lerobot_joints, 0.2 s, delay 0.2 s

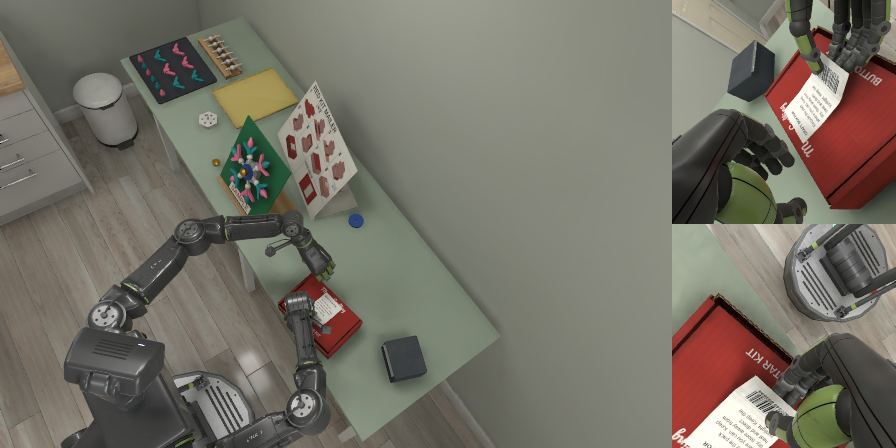R joints 107 11 -111 83 104 -73 -129, 538 -14 958, 65 17 -74, -71 -21 -67, 10, tips 15 35 124, 21 59 126, 4 60 125, -12 60 121, -28 62 109. L joints 87 25 -77 57 107 -69 -63, 630 103 985, 20 1 -98, -6 100 0, 30, tips 15 -24 124, 21 -69 125, 4 -70 125, -12 -70 122, -28 -72 109. Torso joints 398. Base. Camera 224 -346 2444, 34 34 -88, 82 -57 10
{"right_j1.pos": 107.1, "right_j2.pos": 11.2, "right_j3.pos": -111.3, "right_j4.pos": 82.5, "right_j5.pos": 104.5, "right_j6.pos": -72.8, "right_j7.pos": -128.7, "right_grip.pos": 10, "right_thumb_x.pos": 14.8, "right_thumb_y.pos": 34.6, "right_thumb_z.pos": 124.2, "right_index_x.pos": 20.7, "right_index_y.pos": 59.3, "right_index_z.pos": 125.6, "right_middle_x.pos": 4.1, "right_middle_y.pos": 59.7, "right_middle_z.pos": 125.5, "right_ring_x.pos": -12.3, "right_ring_y.pos": 60.2, "right_ring_z.pos": 121.3, "right_little_x.pos": -27.5, "right_little_y.pos": 61.6, "right_little_z.pos": 109.0, "left_j1.pos": 86.9, "left_j2.pos": 25.2, "left_j3.pos": -77.4, "left_j4.pos": 56.9, "left_j5.pos": 107.2, "left_j6.pos": -68.7, "left_j7.pos": -63.1, "left_grip.pos": 31, "left_thumb_x.pos": 14.8, "left_thumb_y.pos": -24.4, "left_thumb_z.pos": 124.2, "left_index_x.pos": 21.0, "left_index_y.pos": -69.3, "left_index_z.pos": 124.9, "left_middle_x.pos": 4.3, "left_middle_y.pos": -69.9, "left_middle_z.pos": 125.2, "left_ring_x.pos": -12.4, "left_ring_y.pos": -69.6, "left_ring_z.pos": 121.6, "left_little_x.pos": -27.6, "left_little_y.pos": -72.5, "left_little_z.pos": 109.2, "t1.pos": 397.7, "forward.pos": 0.0, "left.pos": 0.0, "turn_left.pos": 0.0}

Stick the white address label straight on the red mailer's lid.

{"right_j1.pos": 106.5, "right_j2.pos": 11.1, "right_j3.pos": -111.3, "right_j4.pos": 82.0, "right_j5.pos": 104.8, "right_j6.pos": -73.2, "right_j7.pos": -129.3, "right_grip.pos": 10, "right_thumb_x.pos": 15.3, "right_thumb_y.pos": 34.7, "right_thumb_z.pos": 124.2, "right_index_x.pos": 21.6, "right_index_y.pos": 59.2, "right_index_z.pos": 125.6, "right_middle_x.pos": 4.1, "right_middle_y.pos": 59.6, "right_middle_z.pos": 125.5, "right_ring_x.pos": -12.3, "right_ring_y.pos": 60.3, "right_ring_z.pos": 121.3, "right_little_x.pos": -27.5, "right_little_y.pos": 61.7, "right_little_z.pos": 108.9, "left_j1.pos": 86.9, "left_j2.pos": 25.2, "left_j3.pos": -77.4, "left_j4.pos": 57.0, "left_j5.pos": 107.2, "left_j6.pos": -68.7, "left_j7.pos": -63.0, "left_grip.pos": 31, "left_thumb_x.pos": 14.8, "left_thumb_y.pos": -24.3, "left_thumb_z.pos": 124.2, "left_index_x.pos": 21.1, "left_index_y.pos": -69.7, "left_index_z.pos": 125.0, "left_middle_x.pos": 4.3, "left_middle_y.pos": -70.5, "left_middle_z.pos": 124.8, "left_ring_x.pos": -12.5, "left_ring_y.pos": -69.5, "left_ring_z.pos": 121.6, "left_little_x.pos": -27.4, "left_little_y.pos": -72.9, "left_little_z.pos": 109.2, "t1.pos": 397.5, "forward.pos": 0.0, "left.pos": 0.0, "turn_left.pos": 0.0}
